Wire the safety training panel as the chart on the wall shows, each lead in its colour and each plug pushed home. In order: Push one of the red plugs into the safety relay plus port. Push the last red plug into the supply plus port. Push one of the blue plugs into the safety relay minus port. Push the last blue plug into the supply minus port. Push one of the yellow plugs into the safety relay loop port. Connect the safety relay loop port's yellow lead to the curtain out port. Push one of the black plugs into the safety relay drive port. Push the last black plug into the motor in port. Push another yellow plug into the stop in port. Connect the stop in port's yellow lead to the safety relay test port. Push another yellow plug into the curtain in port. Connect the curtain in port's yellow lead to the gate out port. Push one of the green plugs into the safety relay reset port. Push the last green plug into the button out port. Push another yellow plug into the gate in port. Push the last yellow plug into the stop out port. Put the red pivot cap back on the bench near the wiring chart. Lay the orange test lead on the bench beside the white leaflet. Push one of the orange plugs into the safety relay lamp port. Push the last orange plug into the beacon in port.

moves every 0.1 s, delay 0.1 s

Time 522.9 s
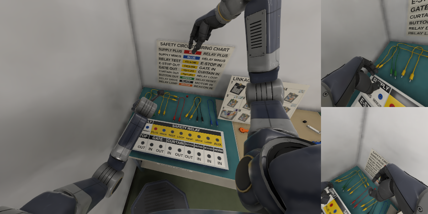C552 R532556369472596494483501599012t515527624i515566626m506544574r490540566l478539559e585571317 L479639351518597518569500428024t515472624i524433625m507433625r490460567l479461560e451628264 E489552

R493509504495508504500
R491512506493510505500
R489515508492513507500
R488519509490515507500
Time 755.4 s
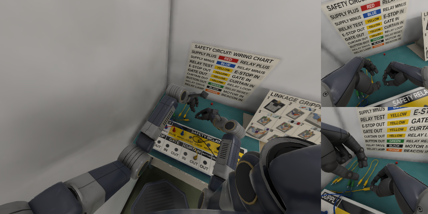C552 R558649349436571529541500591000t515541624i517552624m507545563r490543556l478542551e545634244 L551631350537591485463500407025t515473624i524434625m506433625r490460566l478461559e477613276 E489552

R502499498t501500500i499499500
R498499499500500500500t501507498i501493498m500500501r500500501l500500501 L498500499
Rm500500497r500500497l501500497
Rt500506498i501495498
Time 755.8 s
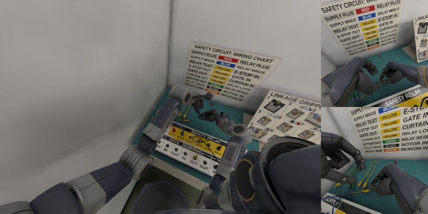C552 R561649348431565532542500591000t515541625i516552626m507544574r490540566l479539560e545634244 L554630347540590483461500408025t515473624i524434625m506433625r490460566l478461559e478613275 E489552

Rm500500497r500500497
R499498499499499497500t500504499i500496499 L495498496500498498500
R497496501497496490500t500498500i499503500m500500501r500500501l500500501 L485494490499494495500
R494494503496494485500t501490500i499510500m500500504r500500502l500500502 L475490484498492494500
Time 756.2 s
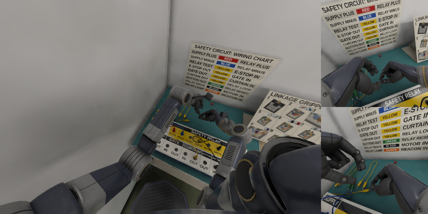C552 R561649348432567531541500591000t515541624i517553626m507544570r490540562l479539556e545634244 L554630347541590484462500407025t515473624i524434625m506433625r490460566l478461559e477614274 E489552

R492495504496494483500t501487500i499513500 L468487479499493494500
R489498505495494483500i499512499r500500502l500500502 L465486476499494495500
R488500507495494483500i499506499r500500502 L465485476499495496500
R486501509495494483500 L465485476499495496500
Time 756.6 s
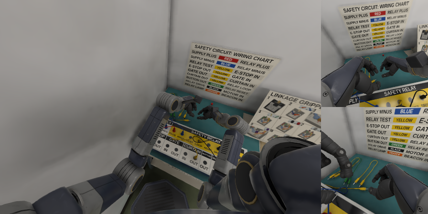C552 R559648350448583520532498595009t515530625i515564626m507544574r490540564l479539558e547635249 L541625339550585487473501404025t515473624i524434625m506433625r490460566l478461559e470623265 E489552

R484503510495494484500 L464485476498495496500
R484506510496494484500 L465486476498496497500
R484509509496494483500 L466487477498496496500
R485513508496495484500 L470489479498494495500
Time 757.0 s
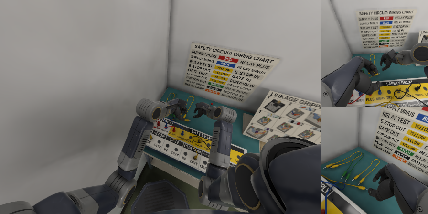C552 R553650354470595509522498597011t516528625i515565625m507544574r490540566l479539559e549635254 L526618329556582490481501402025t515473624i524434625m506433625r490460566l478461559e463629257 E489552

R487519507496495485500 L475493482498493494500
R490525506497496489500 L482496487499494495500
R494529503 L492498494499497498500
R497529501500500499500
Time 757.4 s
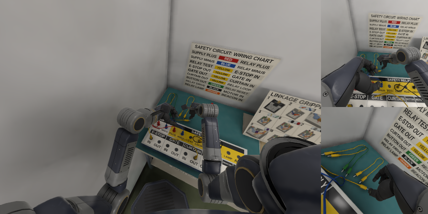C552 R549661358491600501515500599012t516528625i515565625m507544574r490540566l479539559e549635257 L515615321564577495491500400025t515473624i524434625m506433625r490460566l478461559e457632248 E489552

R499524500 L500500499500500500500
R499515499
hold
hold
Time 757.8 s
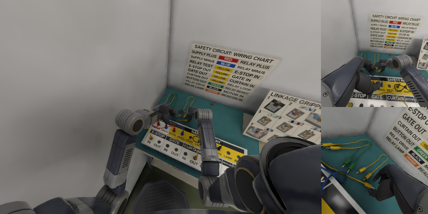C552 R548670358491600501515500599012t516528625i515565625m507544574r490540566l479539559e549635255 L515615321564577495492500400025t515473624i524434625m506433625r490460566l478461559e457632248 E489552

R500499499
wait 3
L500500499
hold
hold
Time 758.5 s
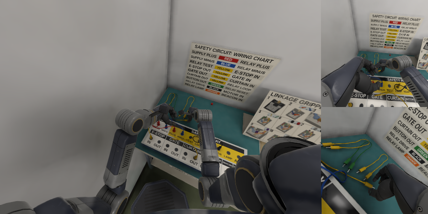C552 R548670358491600502515500599012t516528625i515565625m507544574r490540566l479539559e549635255 L515615321564577494491500400025t515473624i524434625m506433625r490460566l478461559e457632248 E489552

R501506499500498500500
R502513499500496500500
R502513499
R500509499t499506500i500497501
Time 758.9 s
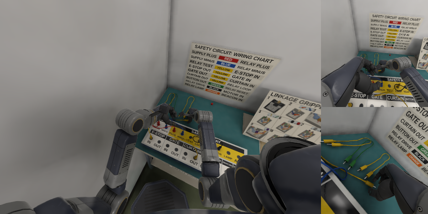C552 R549674358491600501511500599012t516528625i515565625m507544574r490540566l479539559e549635255 L515615321564577494491500400025t515473624i524434625m506433625r490460566l478461559e457632248 E489552

R499505498i500496501
R499505498t500507499i501495500 L500500499
Rt500508499i501492499
Ri501492499
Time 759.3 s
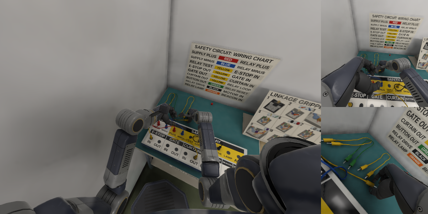C552 R549674359491600502512499599004t515534624i515562626m507544574r490540566l479539559e549635255 L515615322564577494491500400025t515473624i524434625m506433625r490460566l478461559e457633249 E489552

Rt500504500
Rt500502499i501496499
Rt500506498i501492497m500500498r500501498l500500499
Rt501508497i502490496m500500497r500500497l501500497
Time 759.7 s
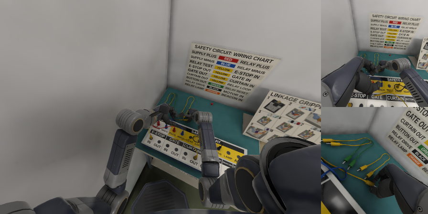C552 R549674359491600503512498599001t515536624i516560626m507544573r490540565l479539559e549635254 L515615322564577495491500400025t515473624i524434625m506433625r490460566l478461559e457633248 E489552

Rm500500497
Rm500500497r500500497l501500497
Rt501508498m500500497r500500497l500500497
R499503497m500500497
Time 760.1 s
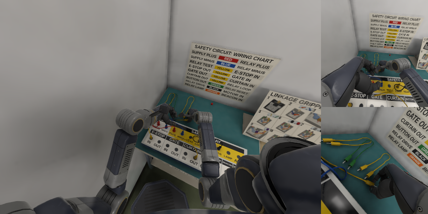C552 R549674359491600502512499599001t515536624i516559625m507544569r491540561l479539555e549635254 L515615322564577495491500400025t515473624i524434625m506433625r490460566l478461559e457633248 E489552

R498495498m500500497r500500497l500500498
R495485500m500500497l500501498
R492472506
R488465510m500500497r499501498l500501498
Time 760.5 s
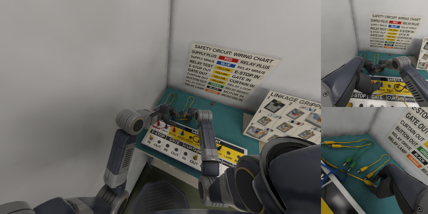C552 R547670359491600501511500599001t515536624i516559625m507544566r491540559l479540553e549635255 L515615321564577494491500400025t515473624i524434625m506433625r490460566l478461559e457632248 E489552

R484463513
R482464516
R480465517m500501498r500501499l500501499
R479466517
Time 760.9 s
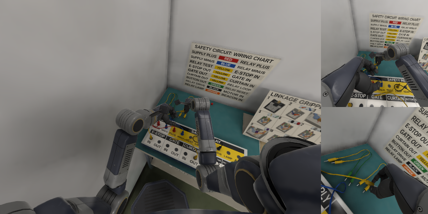C552 R539652367491600501512500599001t515536624i516559625m507545563r490541557l478541551e548633269 L515615321564577495491500400025t515473624i524434625m506433625r490460566l478461559e457632248 E489552

R479466516
R480465515i501491498r500502499l500501500
R480463514
R482462512
